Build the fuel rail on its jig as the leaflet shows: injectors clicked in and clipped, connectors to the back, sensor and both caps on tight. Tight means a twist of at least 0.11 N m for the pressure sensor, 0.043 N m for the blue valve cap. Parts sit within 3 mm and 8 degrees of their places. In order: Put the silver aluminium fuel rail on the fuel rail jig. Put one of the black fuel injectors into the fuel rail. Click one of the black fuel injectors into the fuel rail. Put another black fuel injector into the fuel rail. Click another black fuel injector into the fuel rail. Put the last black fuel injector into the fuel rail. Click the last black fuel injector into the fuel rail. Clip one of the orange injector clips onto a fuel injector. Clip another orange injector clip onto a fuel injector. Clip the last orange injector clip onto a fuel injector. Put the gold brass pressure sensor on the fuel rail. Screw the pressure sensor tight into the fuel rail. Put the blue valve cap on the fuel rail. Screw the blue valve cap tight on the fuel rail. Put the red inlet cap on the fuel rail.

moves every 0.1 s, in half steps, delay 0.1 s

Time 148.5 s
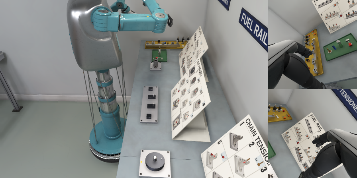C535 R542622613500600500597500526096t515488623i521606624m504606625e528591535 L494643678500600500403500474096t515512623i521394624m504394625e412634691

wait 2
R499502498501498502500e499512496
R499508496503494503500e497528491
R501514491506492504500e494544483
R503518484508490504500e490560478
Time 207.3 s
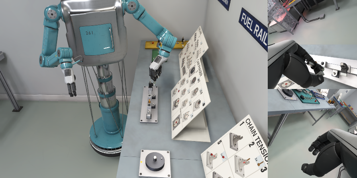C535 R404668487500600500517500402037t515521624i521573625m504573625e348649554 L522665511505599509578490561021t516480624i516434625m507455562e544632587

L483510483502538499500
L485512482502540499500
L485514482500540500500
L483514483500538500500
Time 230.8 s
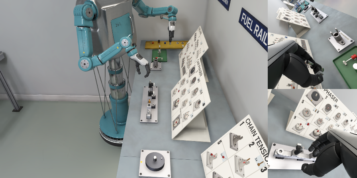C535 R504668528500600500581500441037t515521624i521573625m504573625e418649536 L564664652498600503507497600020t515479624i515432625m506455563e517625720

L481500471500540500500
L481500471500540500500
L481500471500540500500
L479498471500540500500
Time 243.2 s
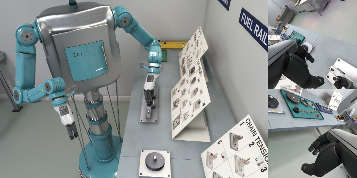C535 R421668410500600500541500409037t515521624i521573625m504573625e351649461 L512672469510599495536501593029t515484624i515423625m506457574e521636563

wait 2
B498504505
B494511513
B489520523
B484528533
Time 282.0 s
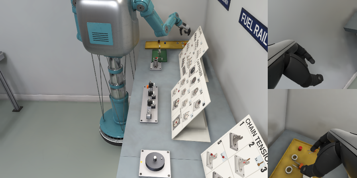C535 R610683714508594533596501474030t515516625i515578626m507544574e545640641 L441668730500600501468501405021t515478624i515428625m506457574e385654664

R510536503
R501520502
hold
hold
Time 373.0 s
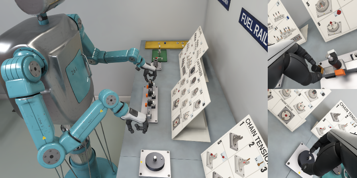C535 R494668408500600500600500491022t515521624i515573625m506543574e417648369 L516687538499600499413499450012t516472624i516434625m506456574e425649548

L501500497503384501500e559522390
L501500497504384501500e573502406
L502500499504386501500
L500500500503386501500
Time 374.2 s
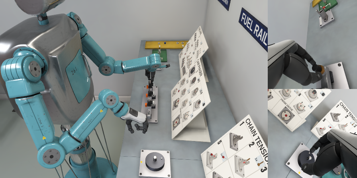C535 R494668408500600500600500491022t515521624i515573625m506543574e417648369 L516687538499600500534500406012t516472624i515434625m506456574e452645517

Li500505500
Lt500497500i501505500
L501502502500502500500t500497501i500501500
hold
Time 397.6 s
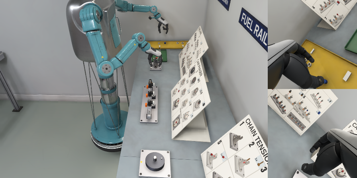C535 R526668554500600500600500491022t515521624i515573625m506543574e448648515 L560676722500600499406500534028t515483624i515423625m506456574e468615728

L525532536502464499500
L520540527502470499500
L513546519502476499500
L506540511502486499500
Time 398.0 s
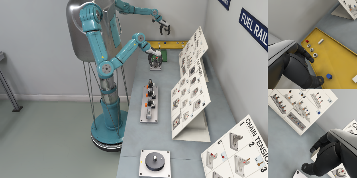C535 R526668554500600500600500491022t515521624i515573625m506543574e448648515 L564684728500600500401500513028t515483624i515423625m506456574e471619724

L501532504500492500500
L500518500
hold
hold
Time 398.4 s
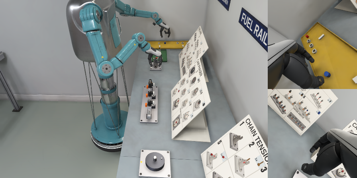C535 R526668554500600500600500491022t515521624i515573625m506543574e448648515 L564688728500600500400500509028t515483624i515423625m506456574e472621723

hold
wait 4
L500514500t500495500i500505500
L500530500502500499500
L502544499i500505500
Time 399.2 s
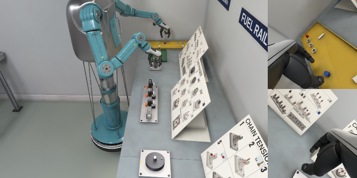C535 R526668554500600500600500491022t515521624i515573625m506543574e448648515 L564691728500600500400500509024t515480624i515426625m506456574e473622721

L500550500t500496500i500505500
L500548500i500505500
L500542500t500497500i500505500
L501530502t500497500i500505500
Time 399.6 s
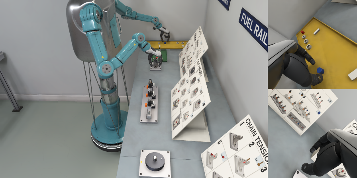C535 R526668554500600500600500491022t515521624i515573625m506543574e448648515 L564699729500600500400500509018t516477624i515431626m506456574e475625718

L500520500t500497500i500505500
L502510499t500497500i500505500
Lt499497500i500506500
Lt499497500i500506500
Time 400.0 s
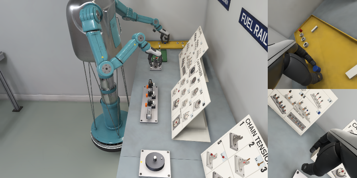C535 R526668554500600500600500491022t515521624i515573625m506543574e448648515 L564703728500600500400500509012t516474624i515436626m506456574e477627714

Lt500496500i501506500
Lt500496500i501506500
Lt500496500i501506500
Lt500498499i500504498
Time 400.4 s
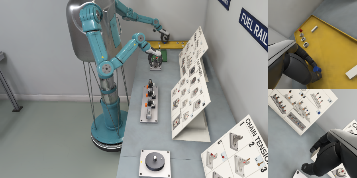C535 R526668554500600500600500491022t515521624i515573625m506543574e448648515 L564703728500600500400500509006t515471624i516442626m506456574e477627714

L499488503t501492498i502510496m500500498
L499466503t501485495i502514493m500500497
L500438500t502484495i503514494
L499416498t502486496i502512496m500500497
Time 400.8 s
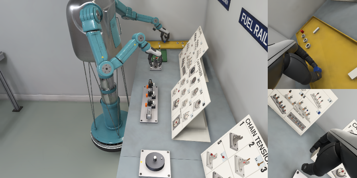C535 R526668554500600500600500491022t515521624i515573625m506543574e448648515 L564696729500600501400500509004t515470624i516445625m506456572e474624719

L499402498t502485496i502513496m500500497e476452547
L500396500i502514495m500500497e482448545
L500410500i502515494m500500497
L499436498m500500497
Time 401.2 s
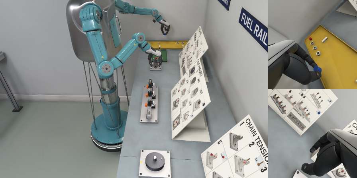C535 R526668554500600500600500491022t515521624i515573625m506543574e448648515 L564676729500600501400500509004t515469624i516444626m506456568e470615727

L501462497t502488497i502513495m500500497
Lt501492498i501507497m500500497
L501496502t501493498i501506498m500500497
Lm500499498
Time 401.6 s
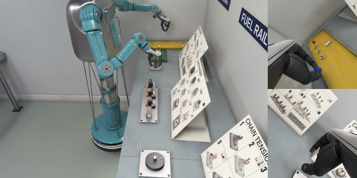C535 R526668554500600500600500491022t515521624i515573625m506543574e448648515 L564671728500600500400500509005t515470624i516444625m506456565e469613729

hold
Lt501494499 B500499500
B499496500
B498491500
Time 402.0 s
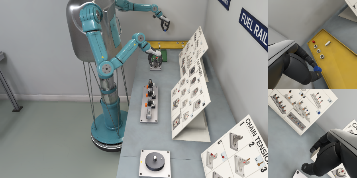C535 R526668554500600500600500491022t515521624i515573625m506543574e448648514 L564672728500600500400500509006t515470624i516444625m506455564e469613728

B496484500
B494476499
B493470499
B492464499
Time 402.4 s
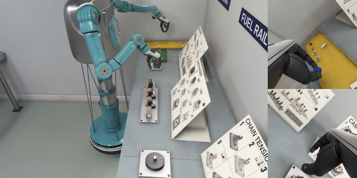C535 R522668544500600500600500491022t515521624i515573625m506543574e445648505 L561672718500600500400500510006t515470624i516444625m506455564e466613719

B490459499
B489453499
B488448499
B487444499
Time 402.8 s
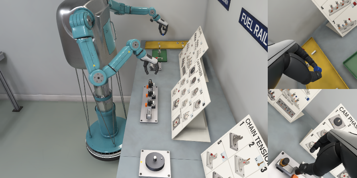C535 R517668527500600500600500491022t515521624i515573625m506543574e440648491 L556672702500600500400500510006t515470624i516444625m506455564e462613705

B486441499
B485437499
B484434498
B484433498
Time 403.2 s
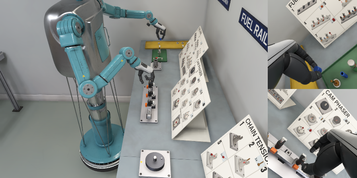C535 R508668501500600500600500490022t515521624i515573625m506543574e431648466 L547672675500600500401500510006t515470624i516444625m506455564e454613679

B484432498
B483430499
B483430499
B484431498
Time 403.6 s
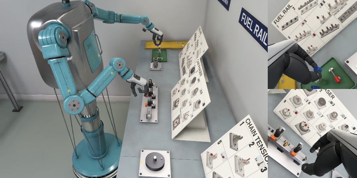C535 R496668467500600500599500490022t515521624i515573625m506543574e417648429 L536671641500600500401500511006t515470624i516444625m506455564e442613642

B484433498
B484435499
B485437499
B486440499
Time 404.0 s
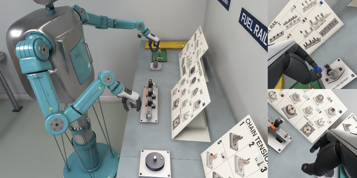C535 R485668438500600500599500489022t515521624i515573625m506543574e407648400 L527671612500600500401500511006t515470624i516444625m506455564e432613614

B487444499
B488449499
L501502502 B489454498
Lt501492498i501506498 B490459499
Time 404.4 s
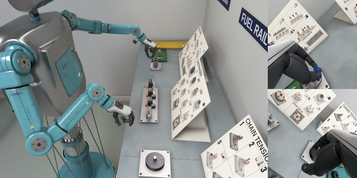C535 R477668416500600500599500489022t515521624i515573625m506543574e399648378 L520671589500600501401500512006t515470624i516444625m506455564e425613591

B492465499
B493471499
B495477499
B496484500
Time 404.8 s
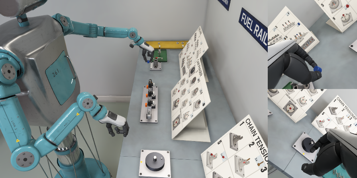C535 R473668403500600500599500489022t515521624i515573625m506543574e395648367 L516671576500600501401500512005t515470624i516444626m506455564e421613580

B498491500
hold
hold
hold
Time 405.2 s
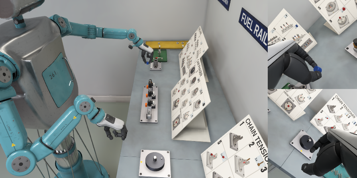C535 R472668400500600500599500489022t515521624i515573625m506543574e393648363 L514671573500600500401500512005t515470624i516444626m506455564e420613576

hold
hold
L505500456500486500500
L511502411500472500500
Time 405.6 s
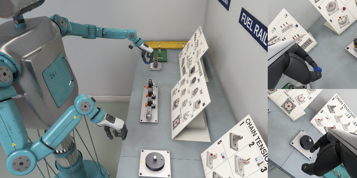C535 R472668400500600500599500489022t515521624i515573625m506543574e393648363 L515671571500600500400500508005t515470624i516444626m506455564e420613576

L512500385500466500500i501507498
L514498383500466500500t501490497i501508497
L514498385500464500500t502489497i502510497m500500499
L515498386500464500500t502488497i502512496
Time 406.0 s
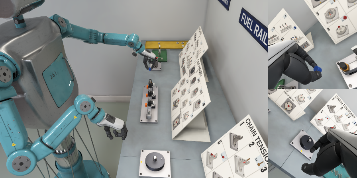C535 R472668400500600500599500489022t515521624i515573625m506543574e393648363 L518672547500600500401500484005t515469624i516444626m506455564e425622568

L515500386500464500500t501486496i502513495
L514500385500464500500t501485495i502515494
L514498385500466500500
L512500385500466500500t502485495
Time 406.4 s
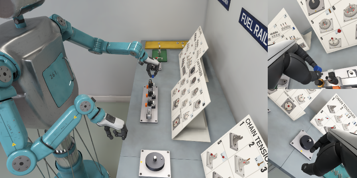C535 R472668400500600500599500489022t515521624i515573625m506543574e393648363 L520671526500600500408500462004t515469624i516444625m506455563e432629555

L503500389500464500500
L492502393500464500500
L475512405500466500500
L460526419502468499500
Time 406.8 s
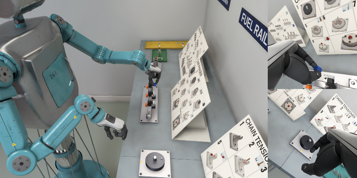C535 R472668400500600500599500489022t515521624i515573625m506543574e393648363 L519672501500600500422500437004t515468624i516444625m506455563e442635529

L458546441502472499500e491520446
L464558460500478500500t501490498i502509497
L480552480500486500500t501492498i501508497
L490538491t501494498i501506498
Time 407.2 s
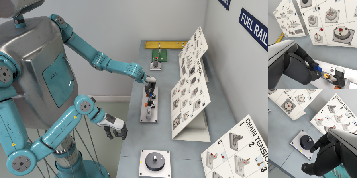C535 R472668400500600500599500489022t515521624i515573625m506543574e393648363 L513681492500600500433500426004t515469624i516444625m506455563e440639522

L497520499500498500500
Li501506498
hold
hold
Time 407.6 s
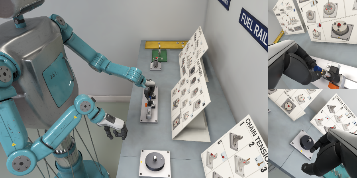C535 R472668400500600500599500489022t515521624i515573625m506543574e393648363 L512685491500600500434501425005t516469624i516444626m506455563e439640519

L498502501
L499506503498500501500
L499510504
L499512504
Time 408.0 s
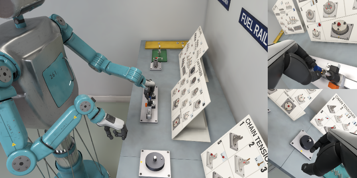C535 R472668400500600500599500489022t515521624i515573625m506543574e393648363 L512686492500600500434500425005t516469624i516444626m506455563e438640520

L498512501
L498510501
L500508500501500502500
L500504500
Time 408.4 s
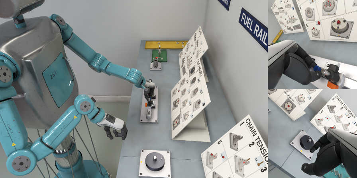C535 R472668400500600500599500489022t515521624i515573625m506543574e393648363 L512688492500600500434500425005t516469624i516443626m506455563e438641520

hold
hold
L500504500
L500506500
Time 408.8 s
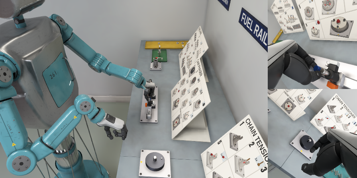C535 R472668400500600500599500489022t515521624i515573625m506543574e393648363 L512688492499600500434499425005t516469624i516443626m506455563e438640519

L499508498
L499506498
hold
Lt500493498i501509497
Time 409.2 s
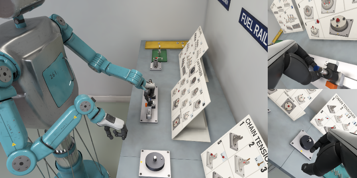C535 R472668400500600500599500489022t515521624i515573625m506543574e393648363 L512689492499600500434500425005t516469623i516443626m506455563e438641519

Lt501491498i502510497
Lt501489498i502512496
Lt501488497i502513495
L500502500500524500500t502486496i503516494
L502502499500568500500
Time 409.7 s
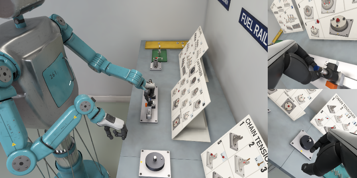C535 R472668400500600500599500489022t515521624i515573625m506543574e393648363 L512689492499600500433500426004t515468624i516444626m506455563e437641521

L500502500497602499500e478492605
L499502498497616499500i502515494
L497502497498618501500
L497502497498618501500
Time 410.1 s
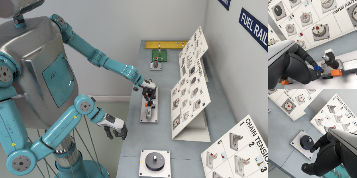C535 R472668401500600500599500489022t515521624i515573625m506543574e393648363 L512689492500600500403500477003t515468624i517444626m506455563e434639537

L495502498498610501500
L496502499498598501500
L496504499499588503500
L496504501499584503500e538454506
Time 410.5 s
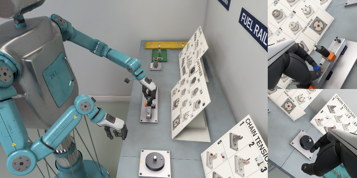C535 R472668400500600500599500489022t515521624i515573625m506543574e393648363 L512689492500600500415500552003t515467623i517443626m506455563e437629550

L495502504501584502500
L497502503500578500500
L497502503498550501500
L495502504499520503500
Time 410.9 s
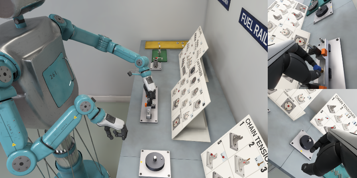C535 R472668400500600500599500488022t515521624i515573625m506543574e393648363 L512689491500600500462500592003t515467623i517442626m506455563e445622547

hold
hold
L497502503t502492498i501513496
L496500501503494501500t501497499i501504499
